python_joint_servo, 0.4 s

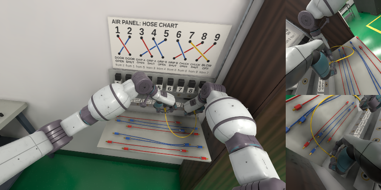R joints 85 19 -65 49 74 -67 -97, 968 -134 106, 58 -24 -78, -24 86 -45, 0, tips 28 44 135, 32 70 136, 9 56 78. L joints 63 22 -38 90 54 -72 -23, 806 17 172, 22 -2 -98, -49 86 -13, 0, tips 24 -44 134, 27 -72 135, 9 -56 80. Torso joints 537. Base. Camera 276 -102 708, 70 35 -63, 48 -88 4
right.servo_j([1.491, 0.323, -1.126, 0.854, 1.286, -1.174, -1.697])
right.gripper.move(0.000)
right.move_thumb(0.028, 0.044, 0.135)
right.move_index(0.032, 0.070, 0.136)
right.move_middle(0.009, 0.056, 0.078)
left.servo_j([1.107, 0.385, -0.662, 1.576, 0.944, -1.257, -0.396])
left.gripper.move(0.000)
left.move_thumb(0.024, -0.044, 0.134)
left.move_index(0.027, -0.072, 0.135)
left.move_middle(0.009, -0.056, 0.080)
torso.move(0.537)
base.move(0.000, 0.000, 0.000)

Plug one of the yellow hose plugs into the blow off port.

right.servo_j([1.502, 0.307, -1.127, 0.837, 1.283, -1.179, -1.696])
right.move_thumb(0.028, 0.062, 0.124)
right.move_index(0.030, 0.054, 0.126)
right.move_middle(0.009, 0.056, 0.079)
left.servo_j([1.107, 0.386, -0.661, 1.575, 0.946, -1.256, -0.399])
left.move_thumb(0.024, -0.048, 0.132)
left.move_index(0.028, -0.068, 0.133)
